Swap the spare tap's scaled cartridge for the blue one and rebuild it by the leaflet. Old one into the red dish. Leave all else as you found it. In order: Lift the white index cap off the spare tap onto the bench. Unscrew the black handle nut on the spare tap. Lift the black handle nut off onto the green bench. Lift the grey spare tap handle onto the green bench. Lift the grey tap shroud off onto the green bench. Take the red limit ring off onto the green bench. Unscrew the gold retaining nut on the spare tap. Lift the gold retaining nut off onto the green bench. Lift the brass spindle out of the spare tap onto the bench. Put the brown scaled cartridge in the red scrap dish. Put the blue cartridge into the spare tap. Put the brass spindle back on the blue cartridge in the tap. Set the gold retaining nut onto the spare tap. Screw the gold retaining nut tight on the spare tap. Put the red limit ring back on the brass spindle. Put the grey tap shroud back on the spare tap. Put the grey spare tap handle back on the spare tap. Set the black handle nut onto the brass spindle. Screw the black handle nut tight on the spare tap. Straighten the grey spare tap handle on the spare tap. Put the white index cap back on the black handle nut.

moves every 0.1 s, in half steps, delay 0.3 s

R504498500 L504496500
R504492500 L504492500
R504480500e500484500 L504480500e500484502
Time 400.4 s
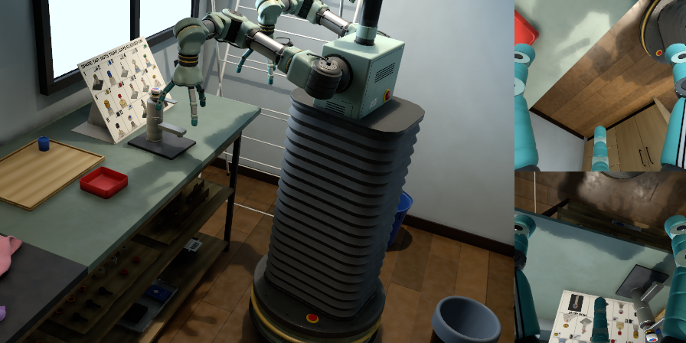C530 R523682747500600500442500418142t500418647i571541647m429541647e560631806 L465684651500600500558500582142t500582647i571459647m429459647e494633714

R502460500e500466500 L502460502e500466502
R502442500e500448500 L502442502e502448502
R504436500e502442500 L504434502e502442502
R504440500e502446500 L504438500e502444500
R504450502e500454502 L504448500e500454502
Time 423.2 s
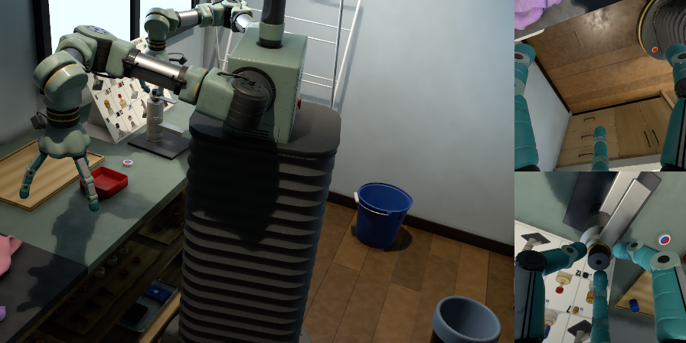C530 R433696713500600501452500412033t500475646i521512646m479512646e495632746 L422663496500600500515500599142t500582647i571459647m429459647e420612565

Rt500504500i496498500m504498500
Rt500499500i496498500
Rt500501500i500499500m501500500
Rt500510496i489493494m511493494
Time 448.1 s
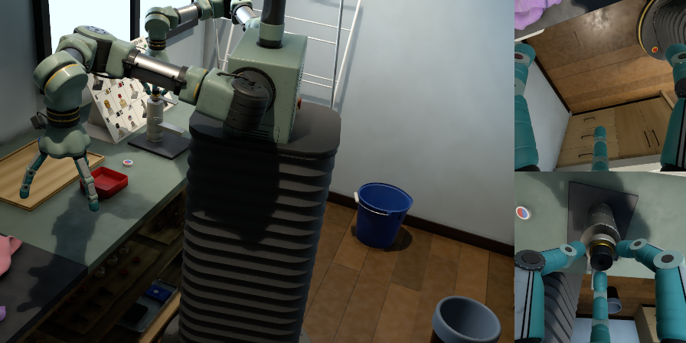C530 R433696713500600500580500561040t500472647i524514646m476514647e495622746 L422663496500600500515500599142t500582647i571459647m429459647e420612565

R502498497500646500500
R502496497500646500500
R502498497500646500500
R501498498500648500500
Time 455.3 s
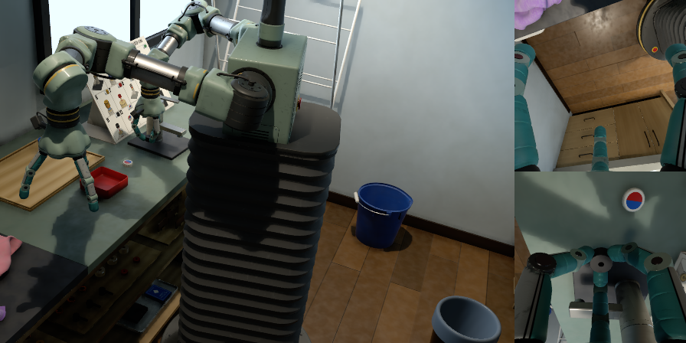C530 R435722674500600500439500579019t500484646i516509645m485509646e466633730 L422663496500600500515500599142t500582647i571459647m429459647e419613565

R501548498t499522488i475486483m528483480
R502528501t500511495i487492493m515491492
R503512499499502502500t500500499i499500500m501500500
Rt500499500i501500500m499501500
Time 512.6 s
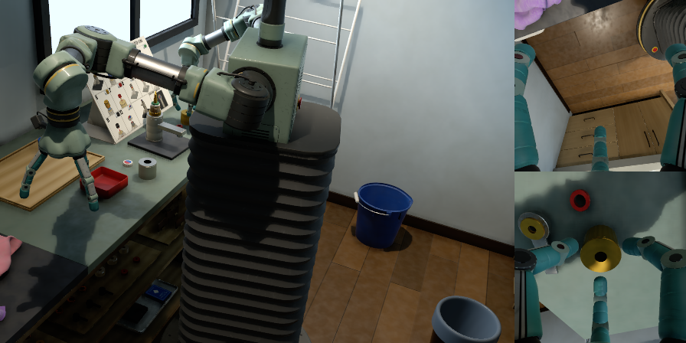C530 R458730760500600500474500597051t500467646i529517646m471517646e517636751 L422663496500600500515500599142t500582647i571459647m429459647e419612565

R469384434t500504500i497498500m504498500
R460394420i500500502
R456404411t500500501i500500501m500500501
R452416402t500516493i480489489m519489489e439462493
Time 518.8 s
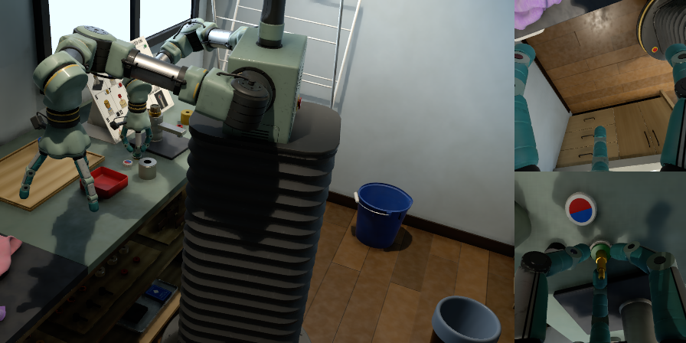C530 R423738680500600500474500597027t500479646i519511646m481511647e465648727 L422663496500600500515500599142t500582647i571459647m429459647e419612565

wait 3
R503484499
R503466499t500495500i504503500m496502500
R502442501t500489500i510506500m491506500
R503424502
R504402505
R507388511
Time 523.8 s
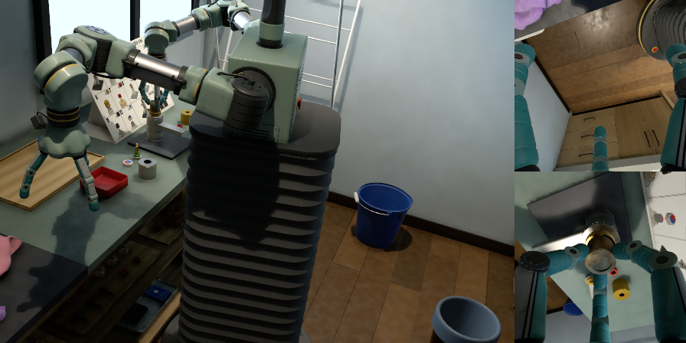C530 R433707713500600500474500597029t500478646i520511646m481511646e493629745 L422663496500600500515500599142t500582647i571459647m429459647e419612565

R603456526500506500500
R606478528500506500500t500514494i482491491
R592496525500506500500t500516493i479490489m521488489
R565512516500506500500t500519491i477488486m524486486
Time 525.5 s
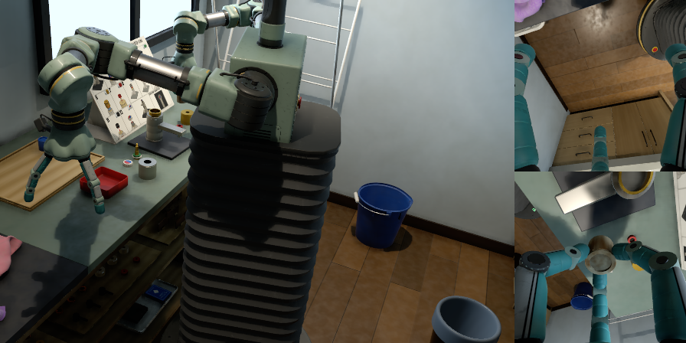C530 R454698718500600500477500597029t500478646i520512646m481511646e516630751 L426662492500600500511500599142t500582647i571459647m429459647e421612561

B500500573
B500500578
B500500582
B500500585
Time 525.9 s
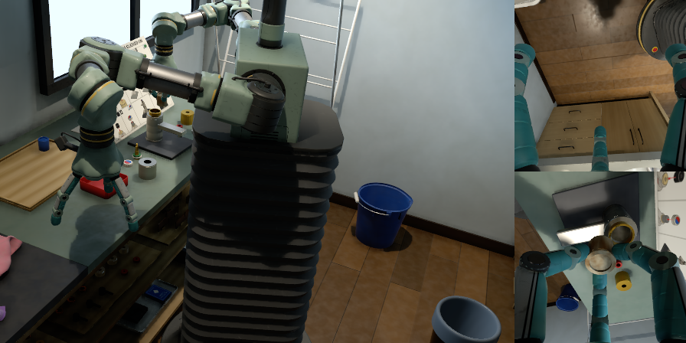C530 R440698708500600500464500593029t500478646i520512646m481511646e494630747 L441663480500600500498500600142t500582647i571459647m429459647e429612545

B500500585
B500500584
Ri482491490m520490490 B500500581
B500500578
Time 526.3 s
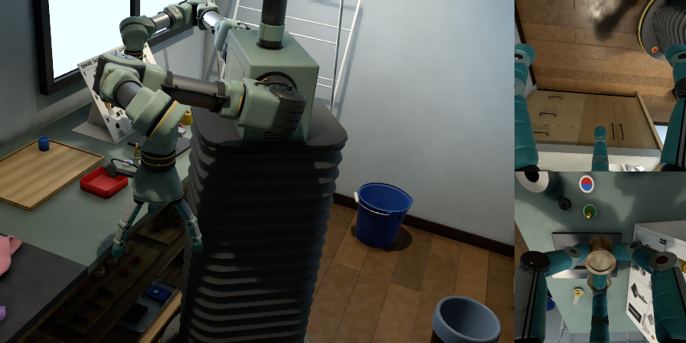C530 R417698683500600500442500581029t500478646i520512646m481510646e462630736 L475663463500600500473500596142t500582647i571459647m429459647e445612524

B500500572
R503496501 B500500564
B500500555
B500500546
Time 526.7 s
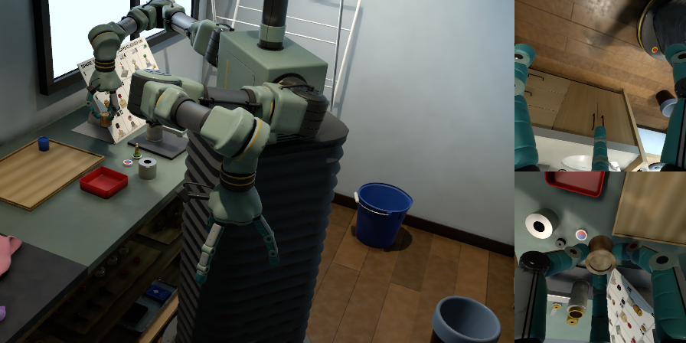C530 R402698655500600500425500566029t500478646i520512646m481511646e433630718 L509663455500600500452500588142t500582647i571459647m429459647e466612508

B500500536
B500500525
B500500513
hold
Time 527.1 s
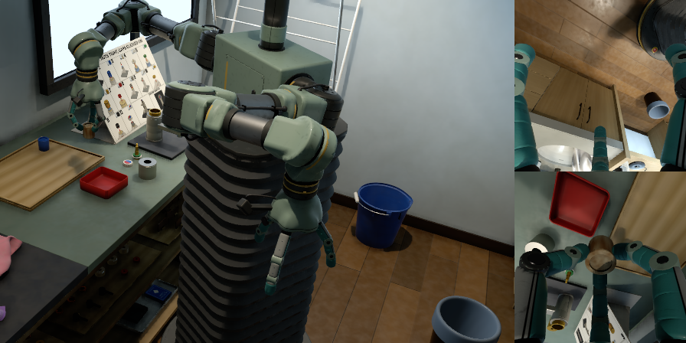C530 R395698635500600500415500553029t500478646i520512646m481511646e416630701 L534663454500600500438500579142t500582647i571459647m429459647e482612499

hold
hold
R511498502
R521502502
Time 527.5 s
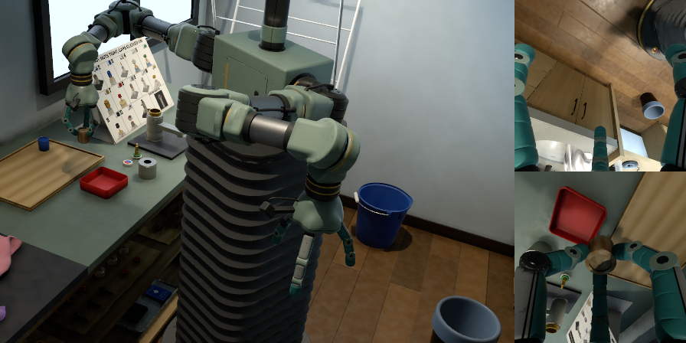C530 R394698628500600500413500549029t500478646i520512646m481511646e412630696 L541663454500600500435500576142t500582647i571459647m429459647e487612497

R527510503
R531520502500502500500
R535536503
R540550505m521491490
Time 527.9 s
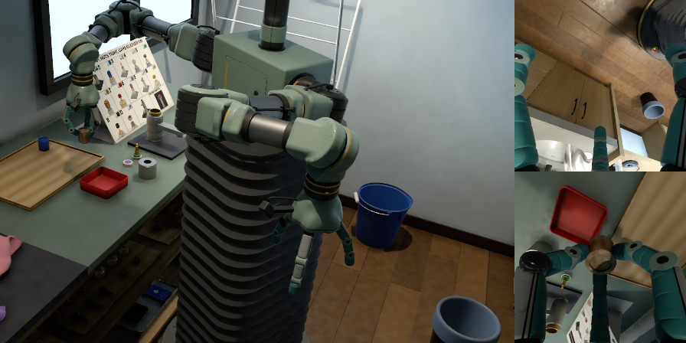C530 R395698629500600500413500549029t500478646i520512646m481511646e412630697 L541663455500600500435500576142t500582647i571459647m429459647e487612497

R542568506
R542582504
R533584502500502500500t500514494i480490490m521490489
R525576501t500516493i477489488m524488487
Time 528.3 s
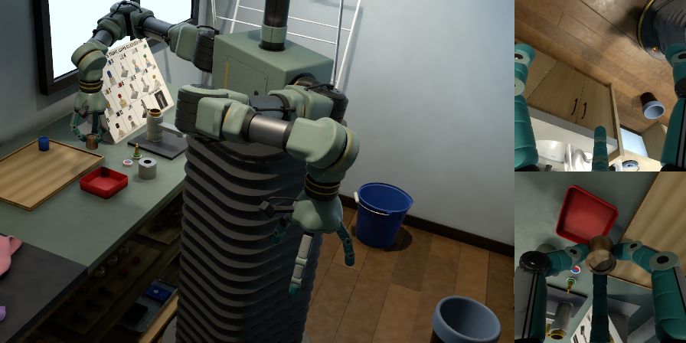C530 R400704629500600500413500549029t500478646i520512646m481511646e413632697 L541663454500600500435500576142t500582647i571459647m429459647e487612497

R515558501t500518491i475487485m526486484
R510542500t500519490i473487484m527486483
R506522501
Rt500513494i480490489m521490489
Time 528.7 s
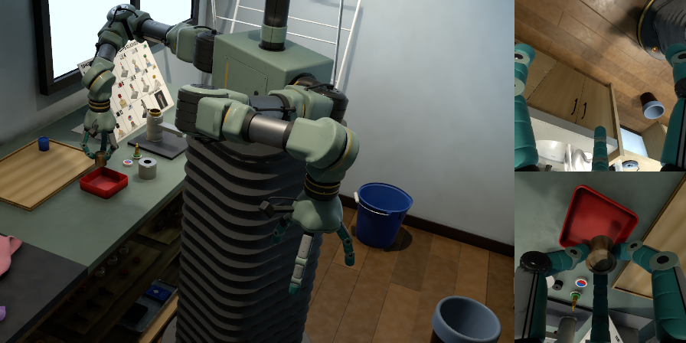C530 R406719630500600500414500550029t500479646i520512646m481511646e411635695 L541663455500600500435500576142t500582647i571459647m429459647e487612497

Rt500512495i481491490m520490490
R502496500
hold
hold
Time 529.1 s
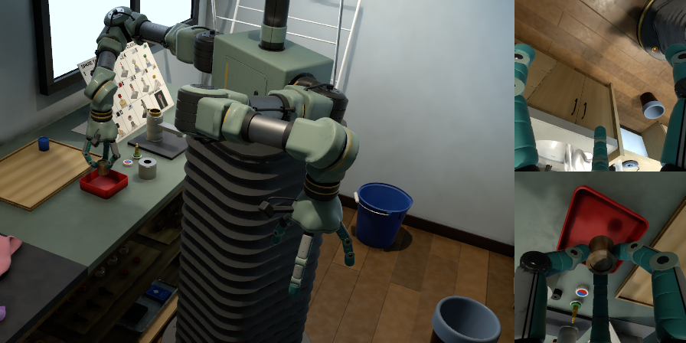C530 R407725630501600500414500550028t500479645i520512646m481511646e410636694 L541663454500600500435500576142t500582647i571459647m429459647e487612497

hold
hold
R502496498
hold
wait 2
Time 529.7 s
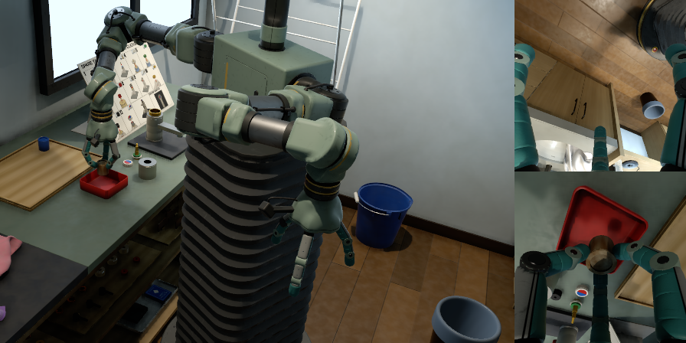C530 R407725630500600500414500550029t500479646i520512646m481511646e410636694 L541663454500600500435500576142t500582647i571459647m429459647e487612497

R502512498
R503526495
R503544495
R503550495
R502546498e483512475
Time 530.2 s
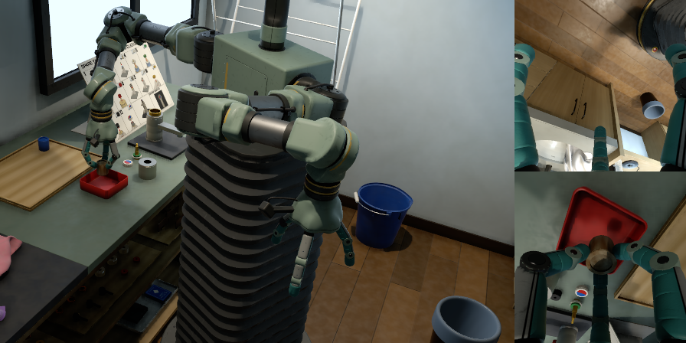C530 R407725630500600500414500550029t500479646i520512646m481511646e410636693 L541663454500600500435500576142t500582647i571459647m429459647e487612497

R504534499t500509496i485493493m516493493e486506478
R502518500t500503499i495498498m506497498
R504506499500502502500t500499500i501500500m499500500
Rt500498500i502501500m498501500
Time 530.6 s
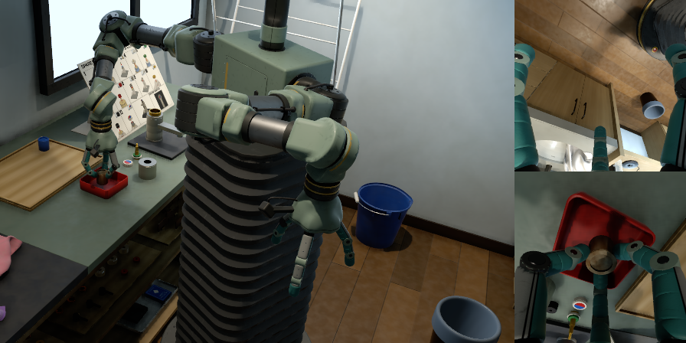C530 R407733629501600500414500550029t500479646i520512646m481511646e407639689 L541663454500600500435500576142t500582647i571459647m429459647e487612497

R502496502500500500500t500497500i502501500m498501500
Rt500496500i503502500m497502500
Rt500495500i504502500m495503499
Rt500496500i502501500
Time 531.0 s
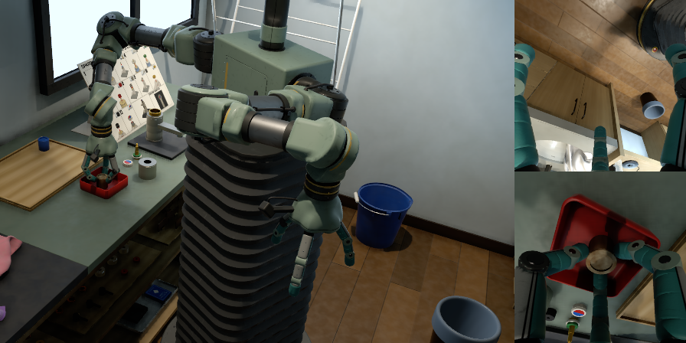C530 R407736629500600500414500551033t500477646i522513646m479512647e406639688 L541663454500600500435500576142t500582647i571459647m429459647e487612497

Rt500497500i501501500m497502500
hold
R504494499
R504482499i501500500
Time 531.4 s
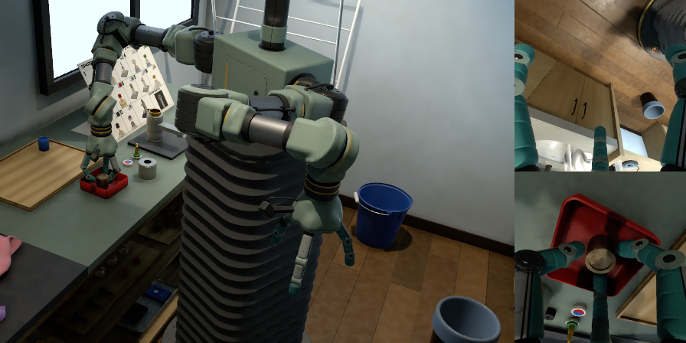C530 R406736629500600500414500550042t500471646i526515646m475515646e406639688 L541663454500600500435500576142t500582647i571459647m429459647e487612497

R502464500t500497500i503501500m498501500
R495440505500502500500
R485422515500506500500m498501500
R460416534500510500500
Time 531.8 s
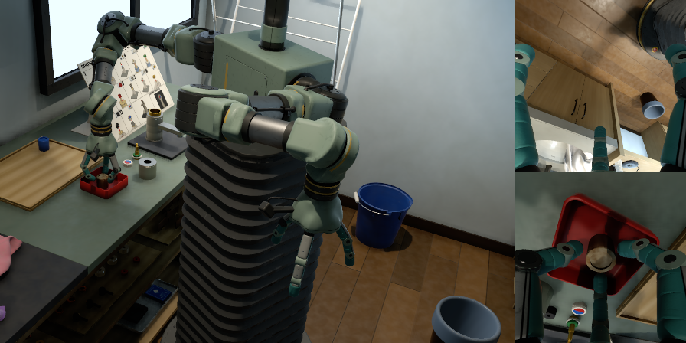C530 R407736629500600500414500550045t500470646i526515646m474516647e406639688 L541663454500600500435500576142t500582647i571459647m429459647e487612497

R437420553500514500500
R415434569500516500500
R407450577500518500500
R401464580500518502500
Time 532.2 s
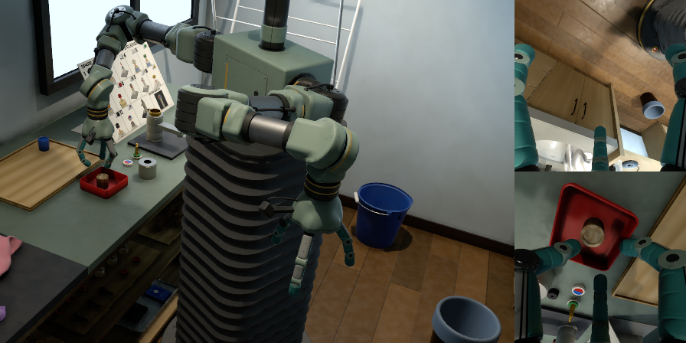C530 R404724631500600500415500553050t500467646i528516646m472517647e411635695 L541663454500600500435500576142t500582647i571459647m429459647e487612497

R400472582500520502500
R398480583500520502500
R398488585502522500500
R398498585502522500500
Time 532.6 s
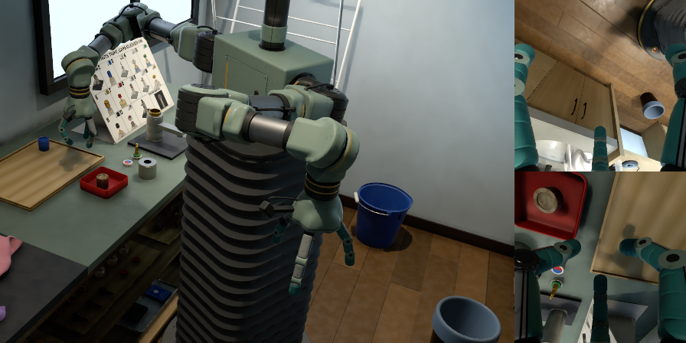C530 R385714646500600499422501562050t500467646i528516646m472517647e419634704 L541663455500600500435500576142t500582647i571459647m429459647e487612497

R398506585502522502500
R400516584500520502500
R405526579500518502500
R419536566500518502500e452502450
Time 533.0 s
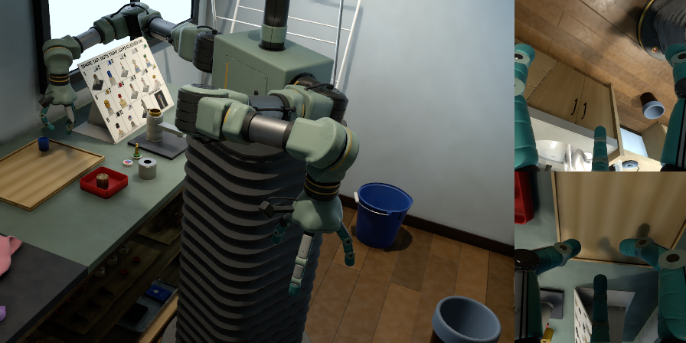C530 R367713661501600500431501572050t500467646i528516646m472517647e419634704 L541663455500600500435500576142t500582647i571459647m429459647e487612497

R436544551502516502500
R462544534503514504500
R481538520502512502500
R496524509500508502500
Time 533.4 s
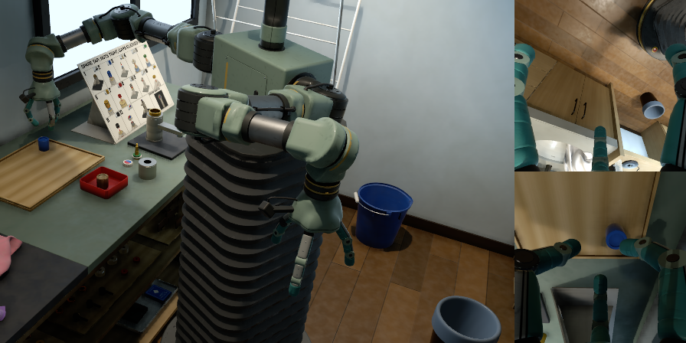C530 R350719674501600499440501580050t500467646i528516646m472517647e413634698 L541663455500600500435500576142t500582647i571459647m429459647e487612497

hold
hold
hold
hold
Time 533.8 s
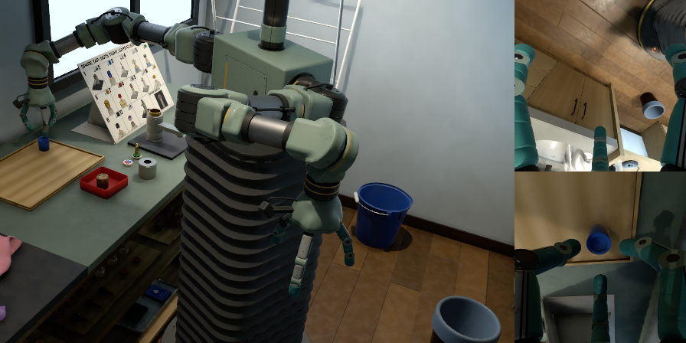C530 R346725677501600500445500584050t500467646i528516646m472517647e409636692 L541663454500600500435500576142t500582647i571459647m429459647e487612497

R504508497
R504520497
R505536495
R505540495
R505538495
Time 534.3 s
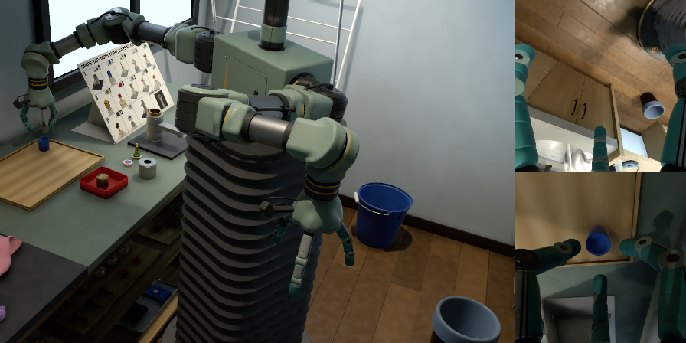C530 R346726677500600500445500584050t500467646i528516646m472517647e409636692 L541663454500600500435500576142t500582647i571459647m429459647e487612497

R504530499t500503500i497498500m504498500
R502516500500502502500t500504501m504497500
Ri497498501m504497500
Rt500505500i497498500m504497500
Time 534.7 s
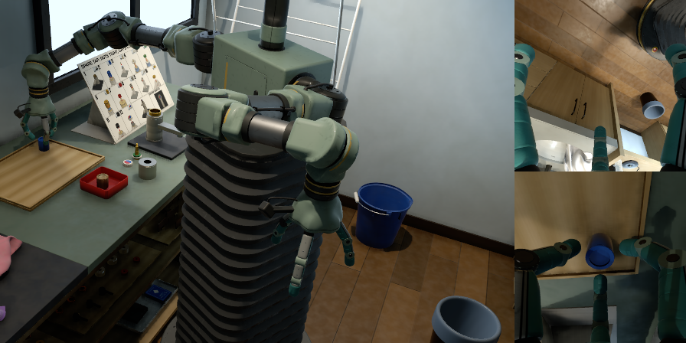C530 R346733676500600500445500584050t500467646i528516646m472517647e407639689 L541663454500600500435500576142t500582647i571459647m429459647e487612497

R504496499500498500500t500506500i496498500m505497500
Rt500506500i495498500
R502496500t500505500i496498500m505497500
Rt500501500i496498500m501500500
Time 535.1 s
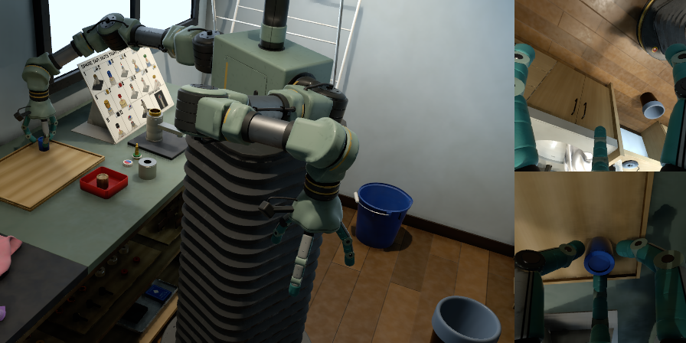C530 R346735676500600500446500584041t500472647i525514647m476514647e406640688 L541663455500600500435500576142t500582647i571459647m429459647e487612497

Rt500502499i499499499m502499499
Rt500510496i489494495m512493494
R504494499t500517492i481489490m520488489
R504482499m520488489
R504468499
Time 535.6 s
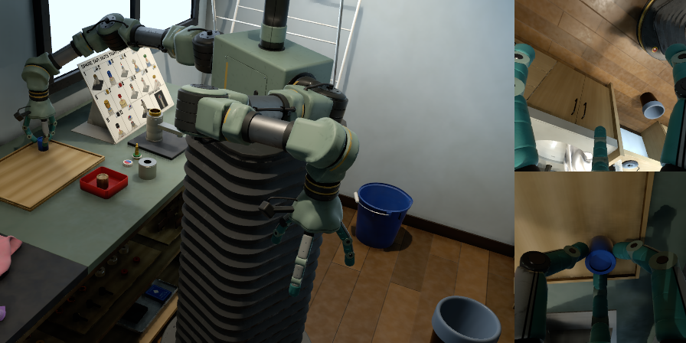C530 R346735676500600500445500584032t500477647i521512647m479512647e406640687 L541663454500600500435500576142t500582647i571459647m429459647e487612497

R506456499
R507448497
R510434490
R515420481
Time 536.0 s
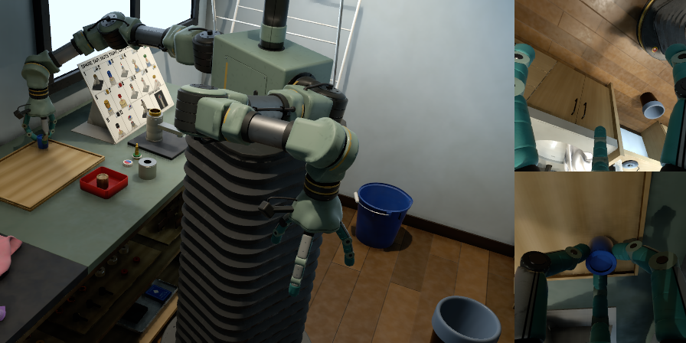C530 R346732676500600500445500584029t500479646i520512646m480511646e407639688 L541663454500600500435500576142t500582647i571459647m429459647e487612497

R524404467
R534396453t500516493i480489490m521488489
R542396441t500518492i478487488m523487487
R548402430t500520491i476486486m525485485
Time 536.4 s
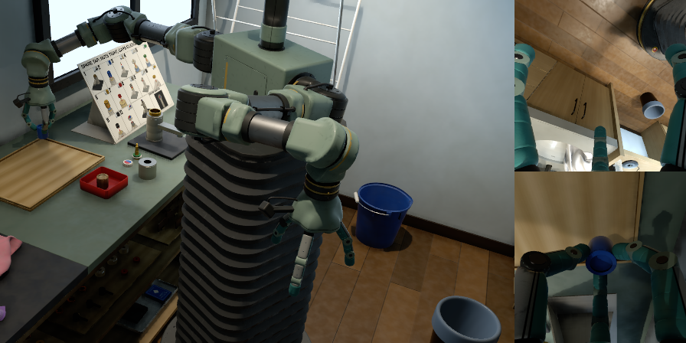C530 R347721674500600500445500584029t500479646i520512646m480511646e410635693 L541663455500600500435500576142t500582647i571459647m429459647e487612497

R552412421t500520490i475485485m526485484
R554420412
R558428409t500520490
R562434407
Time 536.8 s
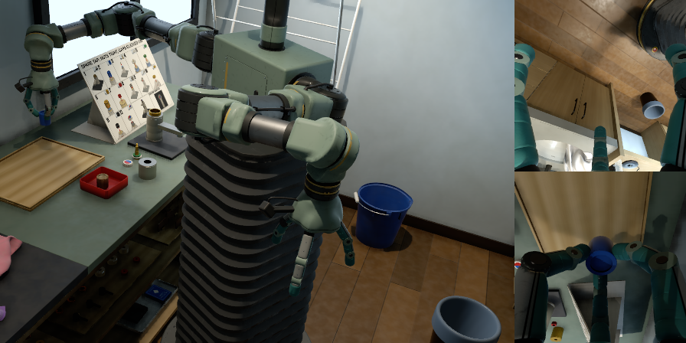C530 R354704664499600500445500584028t500479646i520512646m481511646e414632699 L541663455500600500435500576142t500582647i571459647m429459647e487612497

R565444404t500518492i477487487m524486486
R566452400t500514494i482489491m519489490e475478466
R566464398e470474459
R564478398
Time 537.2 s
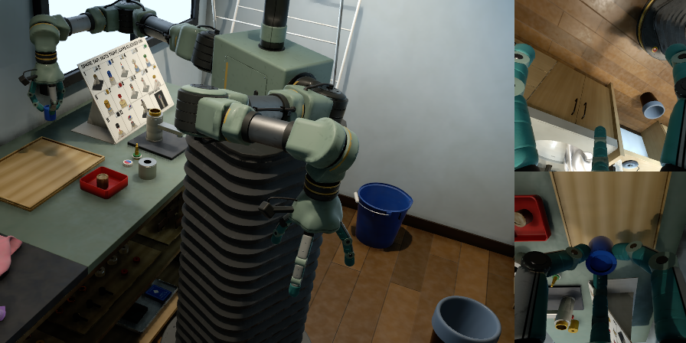C530 R364692648500600500445500584028t500479646i520512646m481511646e414630699 L541663454500600500435500576142t500582647i571459647m429459647e487612497

R558496411
R549512427
R534524453
R521528473
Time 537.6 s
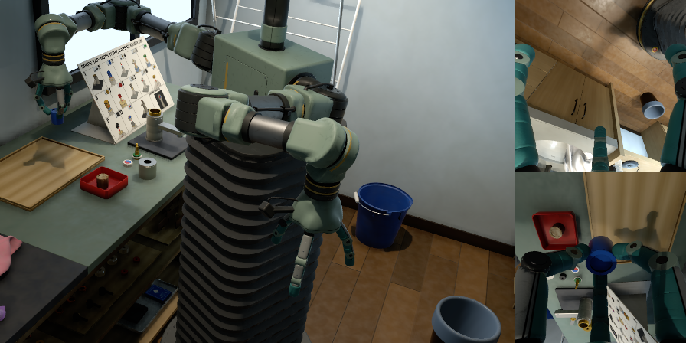C530 R375686630499600500445499584029t500479646i520512646m481511646e410627693 L541663454500600500435500576142t500582647i571459647m429459647e487612497

R512520490
hold
hold
hold
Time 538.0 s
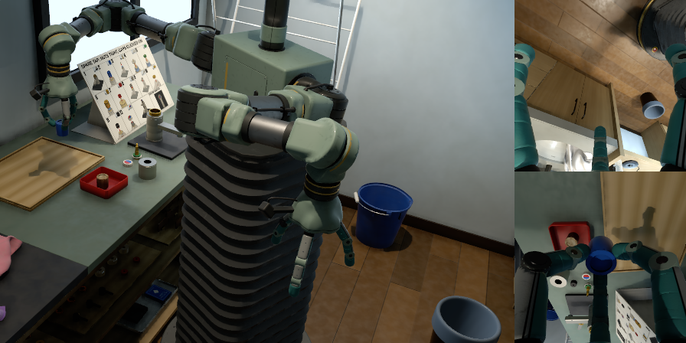C530 R381691622500600500445500584029t500479646i520512646m481511646e406626688 L541663454500600500435500576142t500582647i571459647m429459647e487612497

hold
B500500495
B500500486
B500500473
B500500462
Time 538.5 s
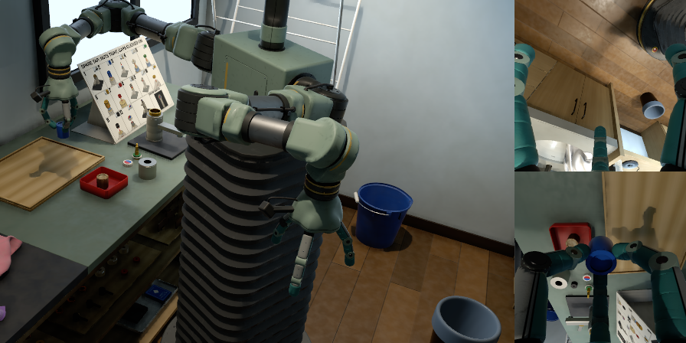C530 R381692621500600500445500584029t500479646i520512646m481511646e406626687 L541663454500600500435500576142t500582647i571459647m429459647e487612497

B500499451
B500499442
Ri481490490 B500499434
R503498501 B500500427
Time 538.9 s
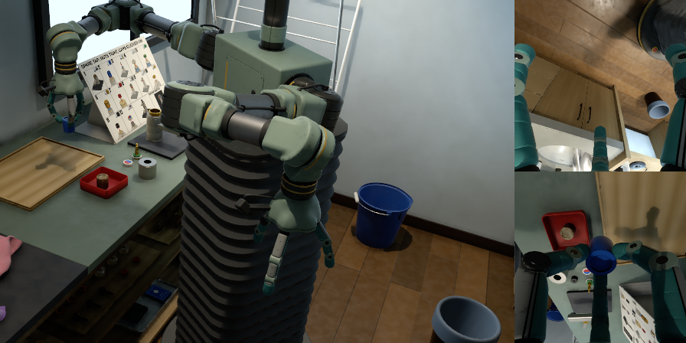C530 R383692633500600500452500588029t500479646i520512646m481511646e412627695 L528663454500600500441500581142t500582647i571459647m429459647e480612500

B500500421
B500499417
B501499416
B501499415
